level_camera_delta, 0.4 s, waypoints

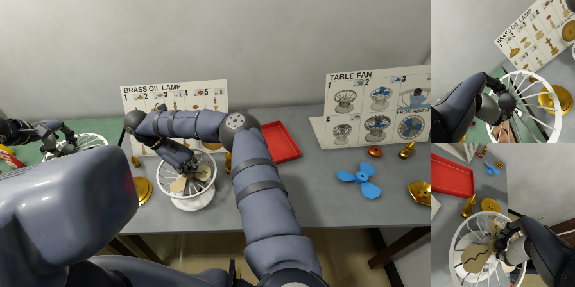R -155 657 461, 0 100 0, 94 0 -35, 19, tips 16 29 124, 24 63 125, 6 64 126, -10 40 60, -21 40 54. L -493 532 464, 0 100 0, -8 0 -100, 32, tips 15 -21 124, 24 -69 126, 6 -68 125, -10 -43 56, -22 -42 51. Camera 820, -6 76 65, 100 8 0

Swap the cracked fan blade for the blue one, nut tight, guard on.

R500500500500401500485t499514496i499494498m500492497r500501498l500502497 L500500500500500500485t503465488i497520494m500516494r500500501l500500500
